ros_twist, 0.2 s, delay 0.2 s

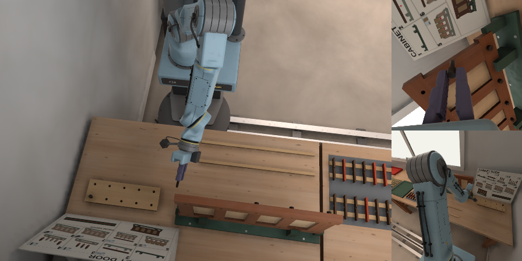R 621 64 195, 86 -14 -49, -45 23 -86, 11. Base. Camera 940 180 1287, -40 -8 -91, -14 99 -2

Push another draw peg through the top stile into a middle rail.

twist: {linear: {x: -0.002, y: 0.169, z: 0.073}, angular: {x: -0.25, y: -0.59, z: 0.23}}
gripper: {position: 0.000}
cmd_vel: {linear: {x: 0.000, y: 0.000}, angular: {z: 0.00}}
